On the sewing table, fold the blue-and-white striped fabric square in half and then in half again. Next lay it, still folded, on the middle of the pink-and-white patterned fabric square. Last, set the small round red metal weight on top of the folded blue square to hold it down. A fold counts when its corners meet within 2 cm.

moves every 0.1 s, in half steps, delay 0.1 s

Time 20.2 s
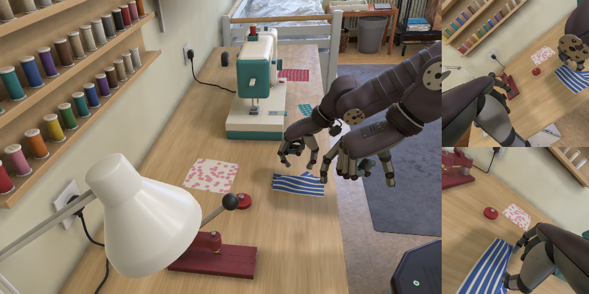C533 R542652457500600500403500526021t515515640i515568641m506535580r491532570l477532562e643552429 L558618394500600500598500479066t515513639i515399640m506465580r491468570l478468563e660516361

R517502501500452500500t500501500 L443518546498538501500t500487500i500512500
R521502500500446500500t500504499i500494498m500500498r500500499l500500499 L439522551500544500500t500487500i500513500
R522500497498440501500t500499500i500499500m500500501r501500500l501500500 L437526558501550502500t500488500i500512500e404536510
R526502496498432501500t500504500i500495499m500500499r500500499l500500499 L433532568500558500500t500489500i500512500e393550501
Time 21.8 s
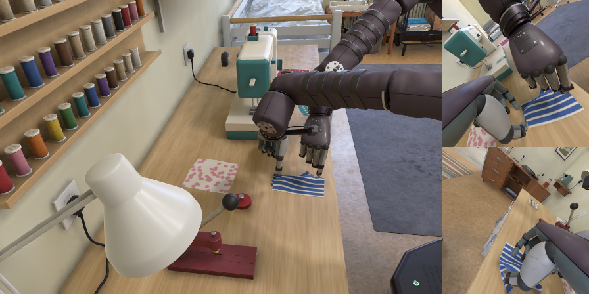C533 R557655455499600500473500404017t515519640i515566641m506535580r491532570l478532563e632546505 L527650454500600500480500402013t515480640i515439640m507465579r492468570l478468562e596572385

L518536563500516500500i500498501
L512520538
hold
hold
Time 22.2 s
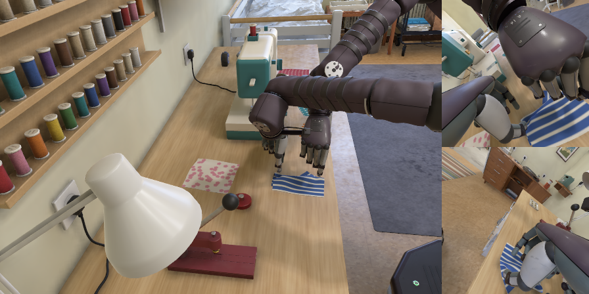C533 R557655455499600500473499404017t515519640i515566641m506535580r491532570l478532563e632547505 L530655463500600500473500404013t515479640i515437641m507465580r491468570l478468563e595577392

hold
L502498499
hold
hold
hold
L501498497
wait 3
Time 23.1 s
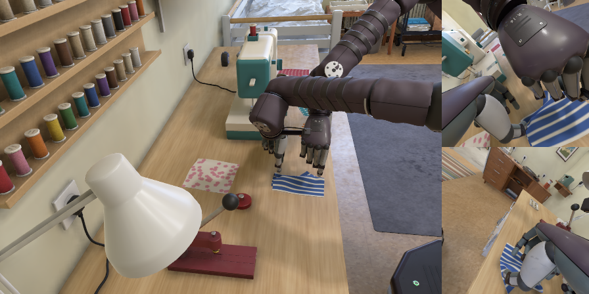C533 R557655455499600500473500404017t515519640i515566641m506535580r491532570l478532563e632547505 L529655463500600500473500404013t515479640i515437641m507465580r491468570l478468563e595577392

R502502499t500502500i500499500 L502502499t500499500i500502500
R499516496500504500500t500503499i500497499l500500499 L502516499500504500500t500497500i500503499r500500499
R496532493500508500500t500507499i500493498m500500497r500501497l500500497 L502534499500508500500t500493499i500507498m500500497r500499497l500500498
R496542493t500502500i500498500m501500500r500500499l500500499 L502542499t500498500i500502500m500500501r500500499l500500499
R499542496t500504499i500496499m500500499r500500498l500500499 L504542499t500496499i500505499m500500499r500500499l500500499
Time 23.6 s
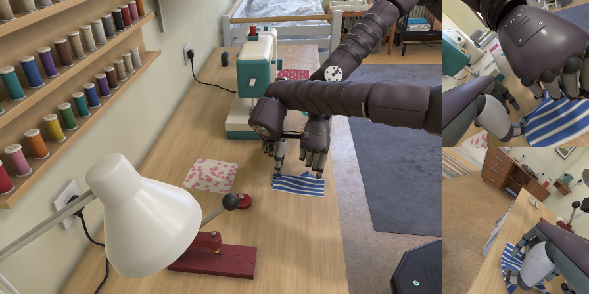C533 R556659454500600500470500405009t515524639i515561639m507535578r491533568l478532561e630549504 L529660463500600500470500405006t515475639i515442640m507465578r491467568l478468562e594581393

R500534500t500497501i500502501m500500502r500499502l500500502 L504532499t500502501i500498501m500500502r500501502l500500501
R502524499 L504524501
R502514499 L503512501
R502504499
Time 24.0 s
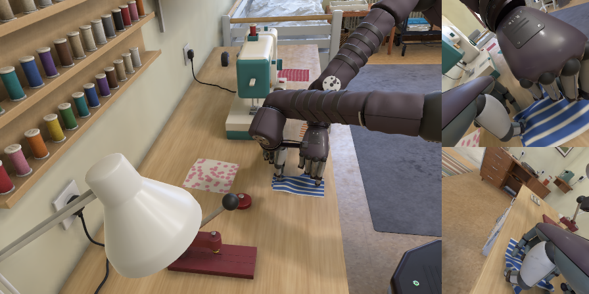C533 R556664454500600500470500405012t515522640i515562640m507535580r491532570l478532563e628552504 L529664463500600500470500405008t516476640i515440641m507465580r491468570l478468562e594583394

L502504499
Lt499500500
hold
Rt500505500i500496500 Lt499494500i500505500
Lt500495500
Ri500496500 Lt500495500i500505500
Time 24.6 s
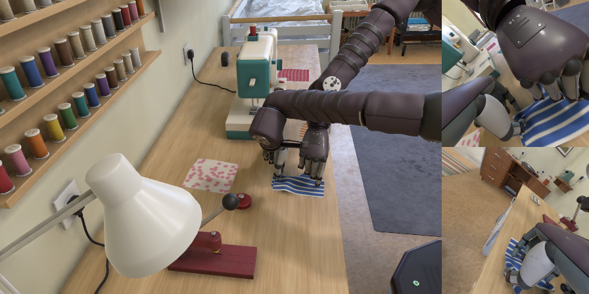C533 R556664454500600500470500405010t515523640i515560640m507535580r491532570l478532563e628552504 L529664463500600500470499405003t515473640i515443641m507465580r491468570l478468562e594584394

R502504499500500500500t500506500i500495500 Lt500495500i500505500
Li500505500
Ri500495500 Lt500495500i500505500
Rt500506499i500495500 Lt500495500i500506500
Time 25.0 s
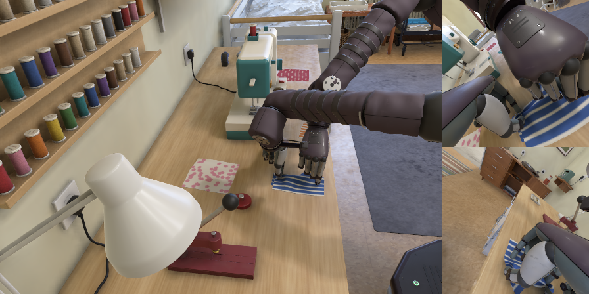C533 R556664455500600500470500405006t516525640i515555641m507535580r491532570l478532563e628551504 L529664463500600500470500405000t515468640i515449641m507465580r491468570l478468562e594584394

Rt500507499i500495500 Lt500495500i500505500
Ri500495500 Lt500495500i500506500
Rt500504500i500495500 Lt500494499i500507499
Rt500503500i500495500 Lt500496499i500507499
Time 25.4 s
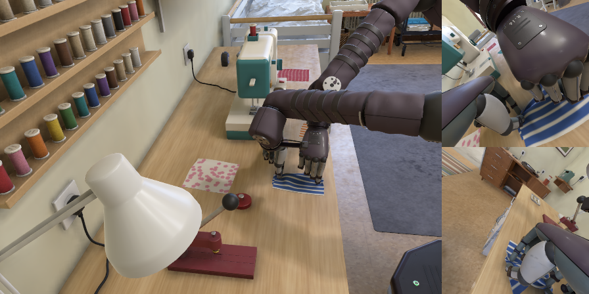C533 R556664454499600500470500405000t516531639i515550641m507535580r491532570l478532563e628552504 L529664463500600500470500405000t515466641i515452642m507465580r491468570l478468562e594584394

Rt499504500i500495500 Lt501493498i501507497m500500499r500499499
R503504501t499504500i500495500 Lt501488497i502511495m500500496r500499497l500499497
Rt500505500i501494500 Lt501486496i502513494r500500496
Rt500506499 Lm500500496r500500496l500500497
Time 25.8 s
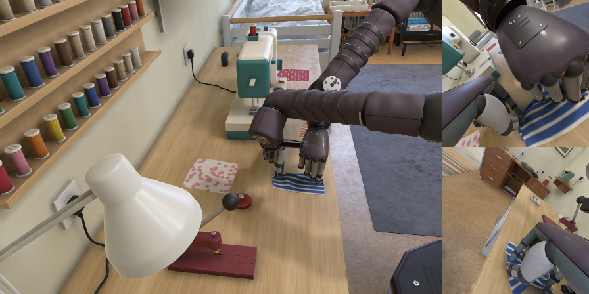C533 R556664454499600500470499405000t515532640i515547642m507535580r491532570l478532563e628552504 L529664463500600500470500405000t514466641i515453642m507465577r491467567l478467560e594584394

Rt501505499i501495498 Lm500500496r500499496l500499497
Rt501510497i501490495m500500498r500501498l500500498 Lm500500496r500499496
Rt501514496i502487494m500500496r500500496l500500497 Lm500500496r500499497l500499497
Rr500500496 Lm500500496r500499497l500499497
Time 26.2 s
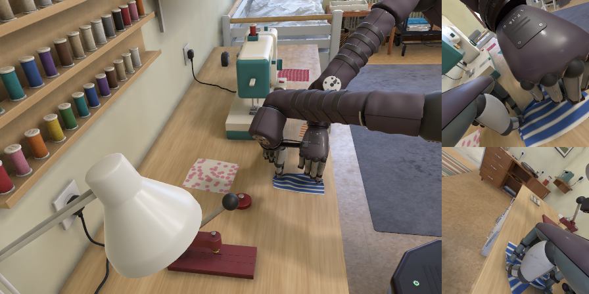C533 R556664454499600500470499405000t514532640i515547642m507535578r491532568l478532561e628552504 L529664463500600500470500405000t514466641i515453642m507465572r491467562l478466557e594584394

Rm500500496r500500496l500501497 Lm500500496r500499497
Rm500500496r500501496l500501497 Lm500500496r500499497l500499497
Rm500500496l500501497 Lm500499496r500499497
Rm500500496r500501497l500501497 Lr500498498l499499498
